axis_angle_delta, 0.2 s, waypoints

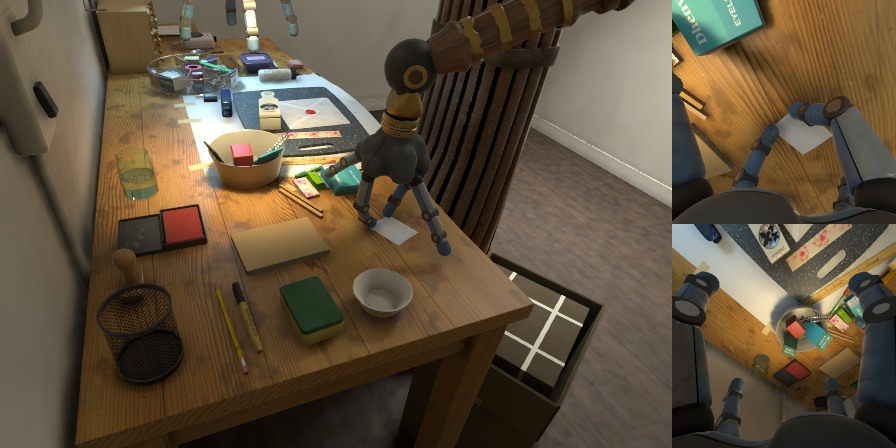R 582 73 277, 0 0 -100, 0 100 0, 195, tips 0 -110 179, 109 0 179, 0 109 179, -109 0 179. L 407 426 18, 3 -6 -100, -93 -38 0, 27, tips 0 23 178, 146 0 157, 0 -23 179, -146 0 157. Camera 754 1012 489, -32 -74 -60, -93 36 5

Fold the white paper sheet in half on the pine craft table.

right position: 0.1 0.0 0.0
left position: 0.0 0.0 -0.5; gripper: 2.8; thumb: 0.0 0.0 0.0; middle: 0.0 0.0 0.0; ring: 0.0 0.0 0.0
